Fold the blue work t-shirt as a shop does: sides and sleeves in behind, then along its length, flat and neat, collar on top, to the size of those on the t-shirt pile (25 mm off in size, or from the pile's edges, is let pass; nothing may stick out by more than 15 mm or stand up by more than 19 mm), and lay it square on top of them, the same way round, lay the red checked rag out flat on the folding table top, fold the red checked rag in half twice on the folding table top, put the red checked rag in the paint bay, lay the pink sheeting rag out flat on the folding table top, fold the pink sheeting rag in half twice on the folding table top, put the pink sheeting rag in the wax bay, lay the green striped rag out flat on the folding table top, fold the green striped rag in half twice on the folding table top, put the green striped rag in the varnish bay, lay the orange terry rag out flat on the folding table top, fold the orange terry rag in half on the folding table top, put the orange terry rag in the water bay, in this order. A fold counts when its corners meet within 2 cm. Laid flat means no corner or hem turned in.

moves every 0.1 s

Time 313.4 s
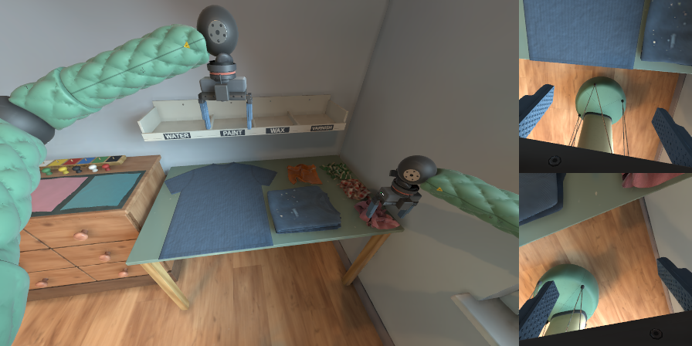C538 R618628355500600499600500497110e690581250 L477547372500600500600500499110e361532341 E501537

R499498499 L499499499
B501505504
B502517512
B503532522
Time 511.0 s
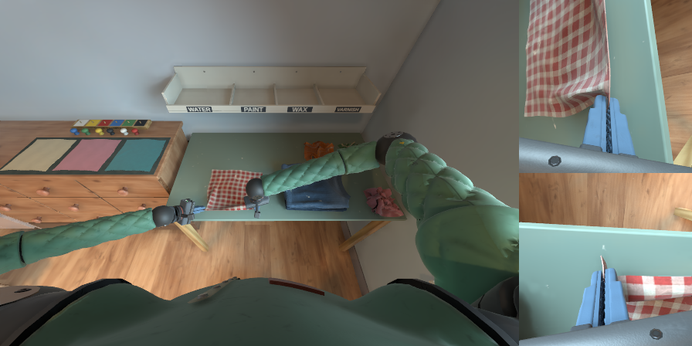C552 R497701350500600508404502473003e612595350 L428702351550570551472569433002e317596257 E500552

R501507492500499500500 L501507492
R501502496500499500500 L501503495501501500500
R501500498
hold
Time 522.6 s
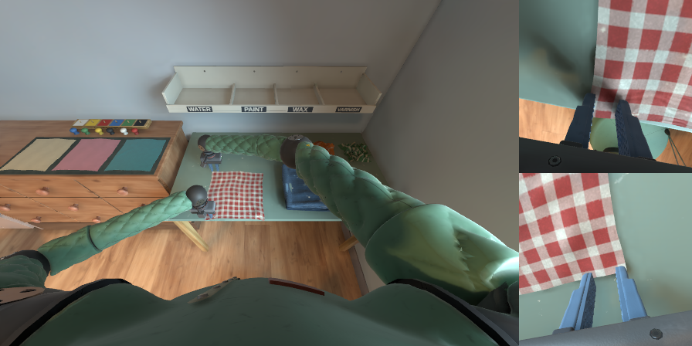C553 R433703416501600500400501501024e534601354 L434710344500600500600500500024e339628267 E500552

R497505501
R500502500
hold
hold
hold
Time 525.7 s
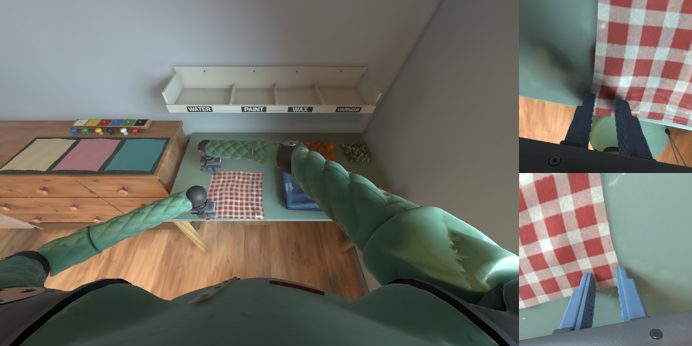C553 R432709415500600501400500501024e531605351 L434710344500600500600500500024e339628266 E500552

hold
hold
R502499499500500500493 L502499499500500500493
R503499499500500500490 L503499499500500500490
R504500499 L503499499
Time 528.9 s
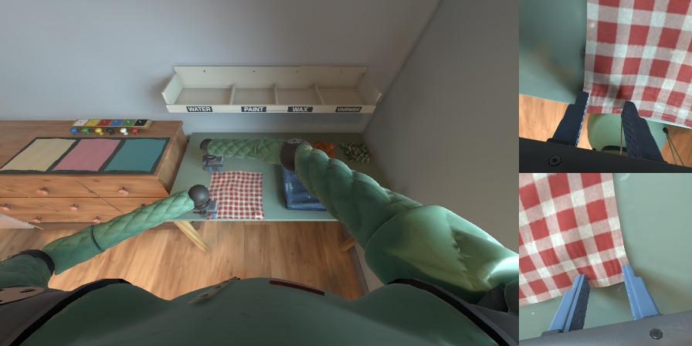C553 R434709415500600501400500501038e533604353 L437709344500600500600500500038e340630267 E500552

Le501500504
L501500499
R501500499
hold
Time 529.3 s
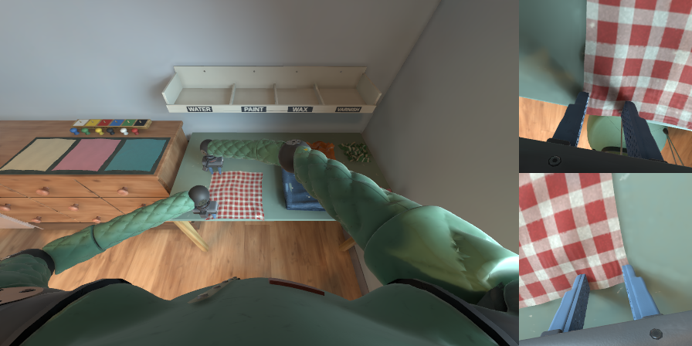C552 R434709416500600501400500501038e533605352 L437710344500600500600500500038e340629268 E500552

R501500499500500500494 L501500499500500500495
hold
R502500499500500500490 L501500499500500501490
hold
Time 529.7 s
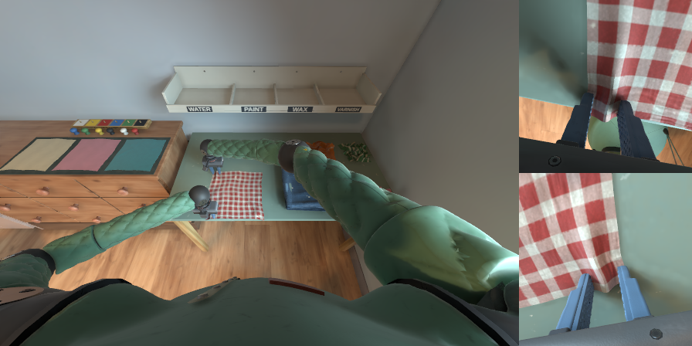C552 R434709416500600501400500501028e532605352 L437709344499600500600501500028e340630268 E500552

R502500498500500501497 L502500499500500500497
R503500498
R503500498501500500496 L502500499500499500497
hold
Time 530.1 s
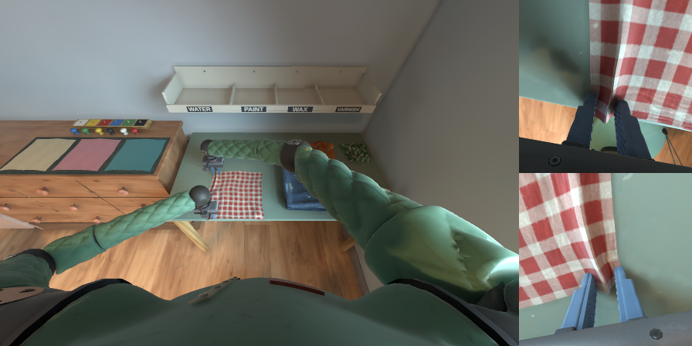C552 R435709415500600501400500501021e534605353 L437709344500600500600500501022e340630268 E500552

R502500499500500500497 L501500499500500500496
R503500499 L502500499
R503500498500500500495 L502500500500500501496
hold
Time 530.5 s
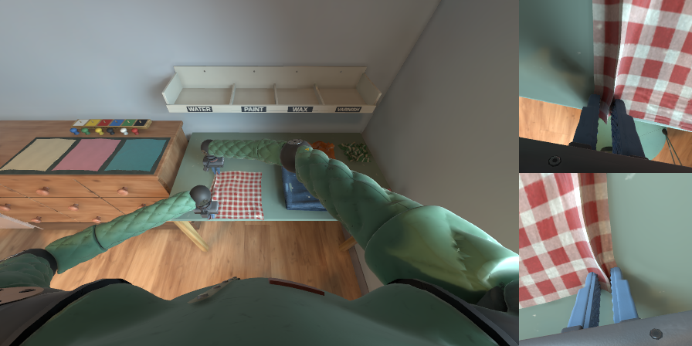C552 R435709415500600501400500501014e534605353 L438709344499600500600501501014e341630269 E500552

R502500499500500501497 L502501499500500500496
R503500499
R503500499500500500497 L502501499500500500497
hold
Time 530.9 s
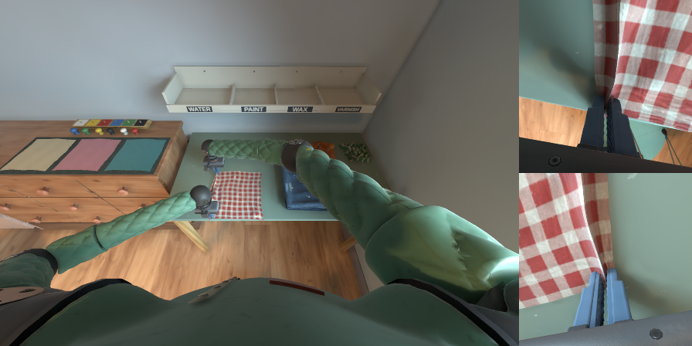C552 R436709416500600501400500501006e535605353 L438710344499600500600501501005e341630269 E500552

R502501499500500500497 L502501499500500500497
R503500499 L503501499
hold
R503500499 L503501499
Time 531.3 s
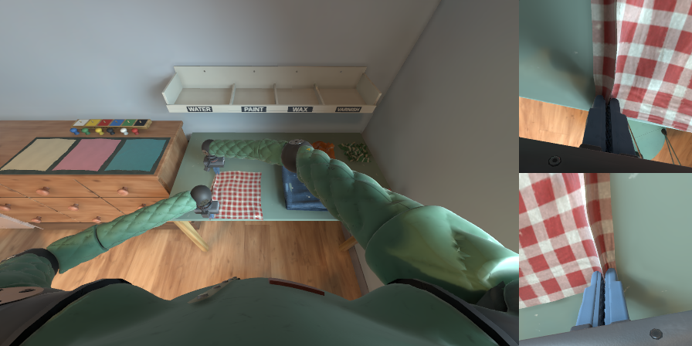C552 R436709416500600501400500501003e535605353 L438710345499600500600501501003e341631269 E500552

R503501499
hold
L502501498
hold
L502501499
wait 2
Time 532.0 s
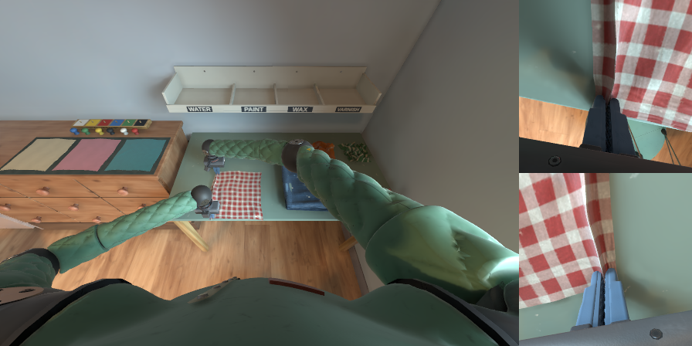C552 R436709416499600501400499501003e535605353 L439710345499600500600501501003e341631269 E500552

R504495498500500502500 L502495499500500502500
R505488498500500504500 L503488499500500504500
R506478499500500507500 L507479498500500507500
R508472498500500509500e526493507 L510474497500500508500
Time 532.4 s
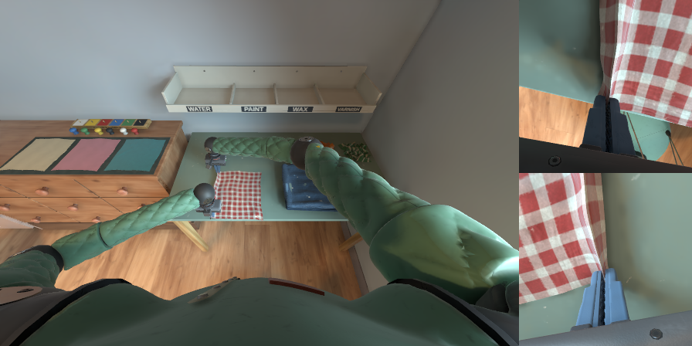C553 R438703415492600501400492501003e543604355 L441704344492600500600508501003e343631271 E500552

R513473498500500510500 L513474497500500509500
R516475498500500510500 L515476498500500509500
R519478498499500509500 L518480500500500509500
R521480498499500509500 L519482500500500509500
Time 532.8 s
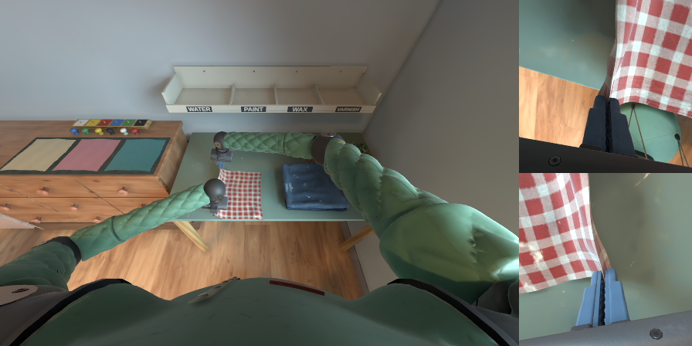C553 R445694415479598501402479501003e561601357 L447694344480598500598520501003e349635278 E500552

R523483498500500509500 L521483500500500508500
R525485498500500509500 L523485499500500508500e525509525
R526486499500500509500 L524487499500500508500e524503532
R526489499500500508500 L525490499500500508500e523498536
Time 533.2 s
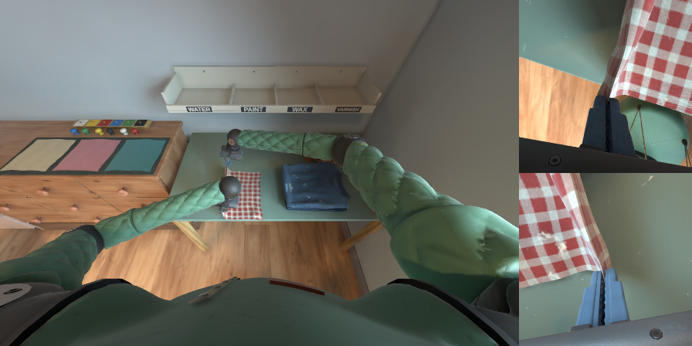C553 R455688414466594501406466501003e579602356 L456689344468595500595532501003e358639289 E500552

R527493498500500508500 L525492499500500507500e524496538
R528494498500500508500 L526494499500500507500e524492542
R528496497499500508500e529508490 L527497500499500507500e524483550
R527497497500500508500e527508489 L528498500499500507500e526474555
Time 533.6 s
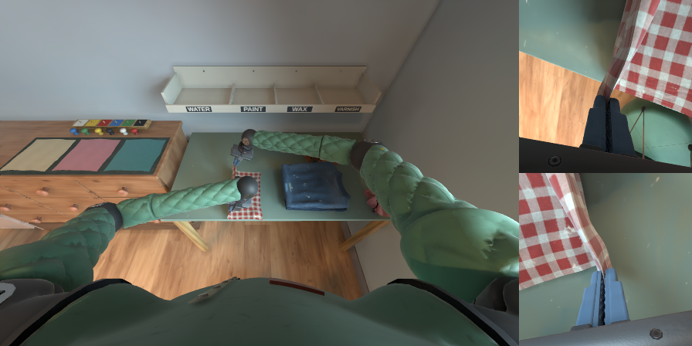C553 R467686414455589501411455501003e594604351 L467687344458591500591542500003e368634307 E500552

R526499498500500508500e524511486 L526500499500500507500e528473552
R527502499500500508500e523513485 L525503498500500507500e531475548
R527504498500500509500e522515484 L525504498499500507500e535478544
R526506498500500509500 L524505498499499507500e538480539
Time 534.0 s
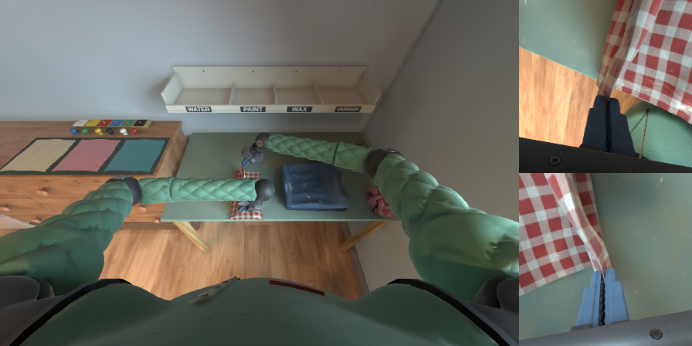C553 R478688413444583501417444501003e607608344 L478689343448585500585552500003e381624328 E500552

R525510498500500509500 L523508499500499508500e540484534
R524512498500500509500 L522512500500500508500e542487530
R521516497500500509500 L520515500500500508500e541490525
R517518498500500510500 L517516499500500508500e541492521
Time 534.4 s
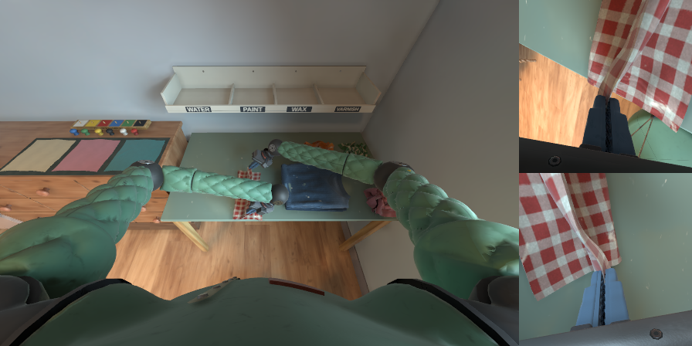C553 R487695412434575501425434501003e615615336 L487695343437578500578563501003e398618341 E500552

R512520498500500510500 L513519499500500509500e539494517
R509521499500500510500 L510520499500500509500e538494515
R504517499500500508500 L505517499500500507500e530495511
R502514498501500506500 L502513499500500504500e521495508
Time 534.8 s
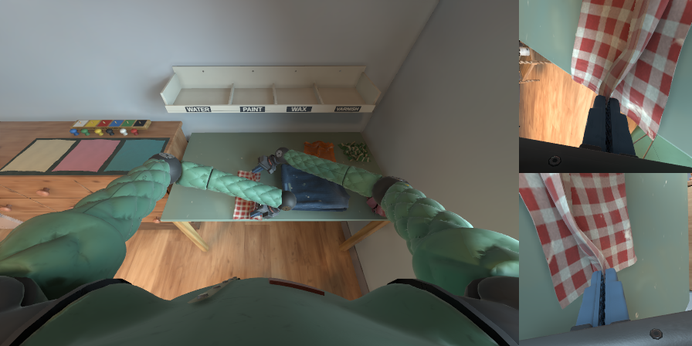C553 R491703412424565500435424501003e615625327 L490704343428570500570572501003e413616347 E500552

R500506498 L500506499500500502500
R499501499
hold
hold
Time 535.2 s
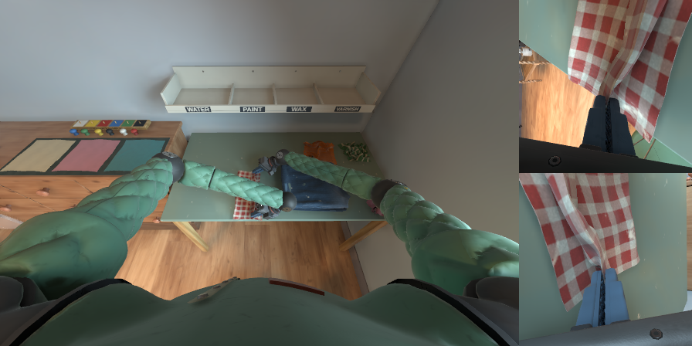C553 R491705412423564501436423500003e615628326 L490705343427569500569573501003e415615348 E500552

L499499499
hold
R499499499 L498499499
R498498499 L497500499
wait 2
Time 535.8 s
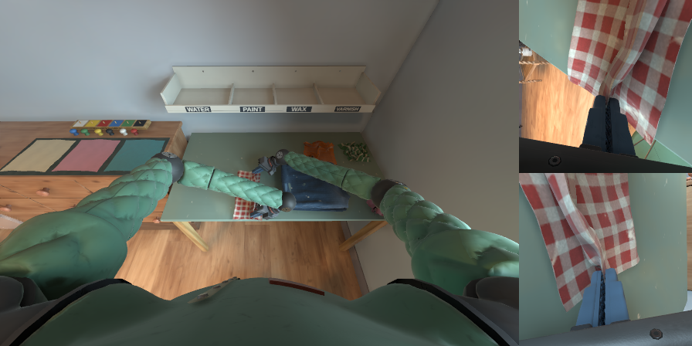C553 R491705412423564501436423500003e615628326 L490705343427569500569573501003e415615347 E500552

R499499499
hold
R499497499
R498493500
R497489500
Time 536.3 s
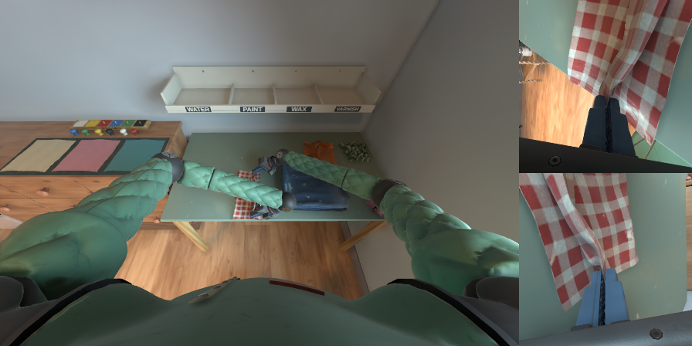C553 R490704413423564501436423500003e615627326 L490705343427569500569573501003e415615347 E500552

R495485500
R493483500
R491484500
R489487500
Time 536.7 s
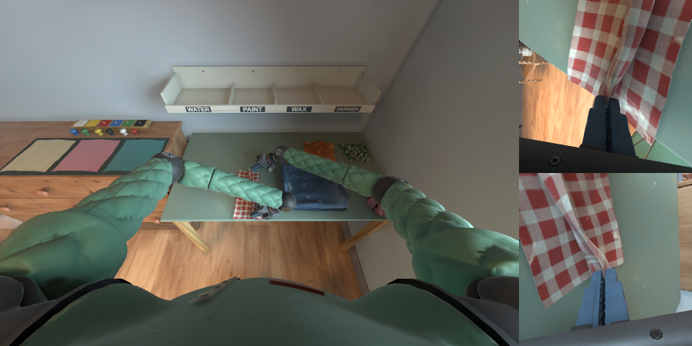C553 R488698413423564501436423500003e615625328 L490705343427569500569573501003e415615347 E500552

R485490499
R483492498e485499509
R482494498
R484496499500500500500
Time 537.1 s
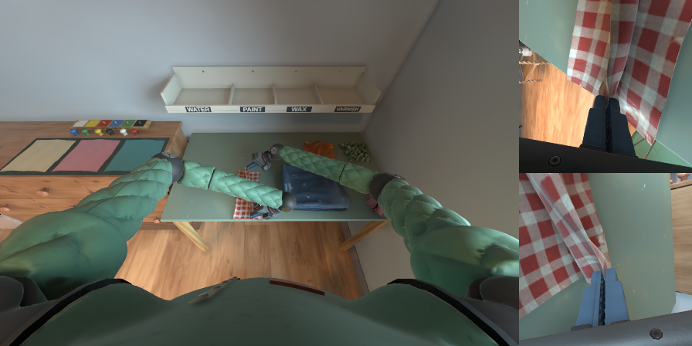C553 R481695413423564501436423500003e612624331 L490705343427569500569573501003e415615347 E500552

R491502499
R501507499
R507512498
R509515498
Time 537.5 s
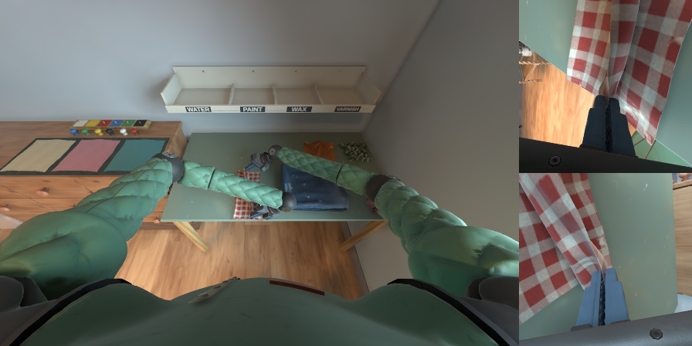C553 R481698413423564501436423501003e611626330 L490705343427569500569573501003e415615347 E500552

R509514498
R508512497
R507508498e494504500
R505506499
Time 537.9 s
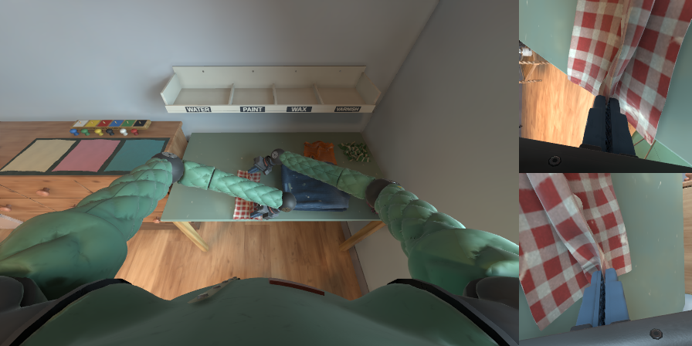C553 R485704412423564501436423501003e611628327 L490705343427569500569573501003e415615347 E500552

hold
hold
hold
hold
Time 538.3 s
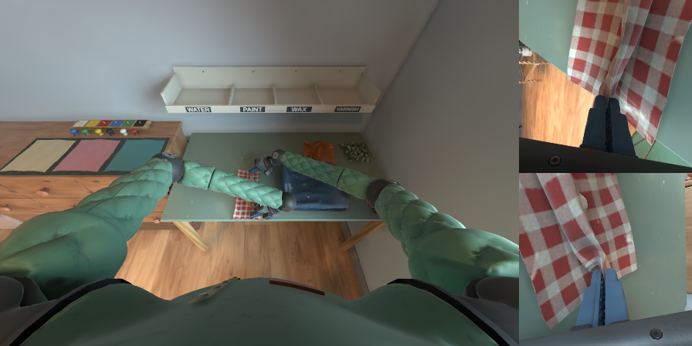C553 R485705412423564501436423501003e611628327 L490705343427569500569573501003e415615347 E500552

R497493500500500498500 L497494499500500499500e498493504
R494487500500500497500 L494489499500500497500e494484508
R490481500500500495500 L491484499500500495500e489475512
R488478499500500494500 L488481499500500494500e487469514
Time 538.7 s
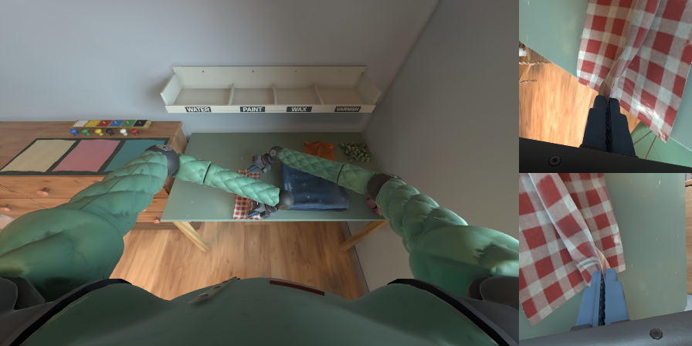C553 R482699413427568501432427501003e611624331 L487701343431573500573569500003e412609350 E500552

R486475500500500493500 L486481499500500494500e486465514
R486477500500500493500 L484482500500499494500e484463513
R485480499500500491500 L484484499500499492500e480464510
R484481499500500489500 L483485499499500490500e471473502
